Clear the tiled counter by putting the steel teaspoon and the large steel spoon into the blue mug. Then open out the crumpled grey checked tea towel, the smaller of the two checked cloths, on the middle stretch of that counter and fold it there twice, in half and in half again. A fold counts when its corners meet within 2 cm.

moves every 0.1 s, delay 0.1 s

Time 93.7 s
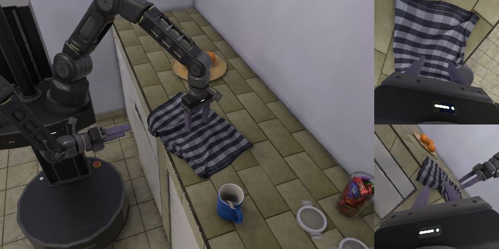C544 R447703453576524560547416474046e357611420 L513700453500600500421500438067e444594486

L505499452
L505501450
L505505452
L505510455
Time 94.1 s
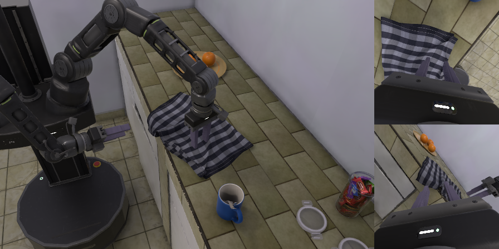C544 R447703453576524560547416474046e357611420 L515700431500600500421500438041e451601477

L505513460
L503509475
L500503490
L499499499
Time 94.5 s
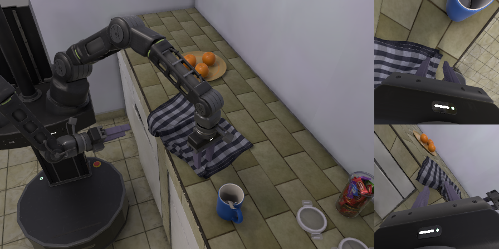C544 R447703453576524560547416474046e357611420 L518705415500600501421500438041e456610466

hold
hold
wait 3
L500499500
hold
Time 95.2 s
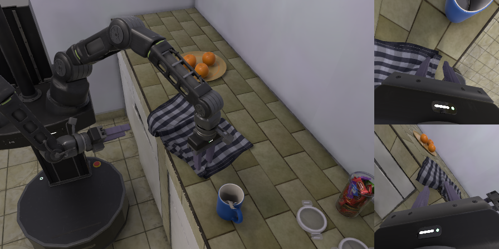C544 R447703453576524560547416474046e357611420 L518705414500600500421500438041e456610466

L499499501
hold
hold
L509505505500500500467
L519511510
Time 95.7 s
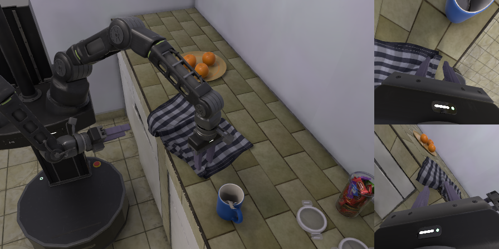C544 R446703453576524560547416474046e357611420 L518706414500600500421500438041e456611466

L518515510
L512516507
L505517502
L499516499
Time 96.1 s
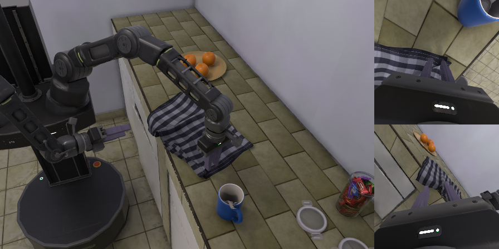C544 R447703453576524560547416474046e357611420 L526713418500600500421500438020e460617465

L490510494
L484503491
L481500489
L480500488
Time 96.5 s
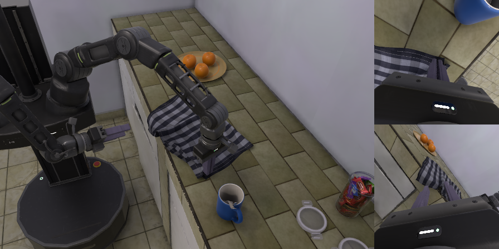C544 R447703453576524560547416474046e357611420 L522717415500600500421500438005e460618463

L481499488
L481499488
L481500488500500500497
L481500488
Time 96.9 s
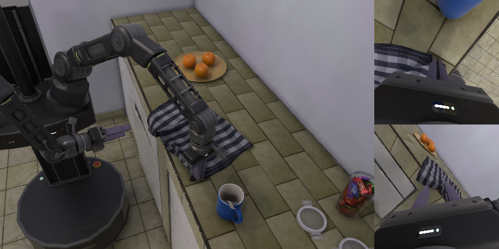C544 R447703453576524560547416474046e357611420 L513718409500600500421500438005e457614462

L481497489
L482491490499500500538
L488474495
L497460502
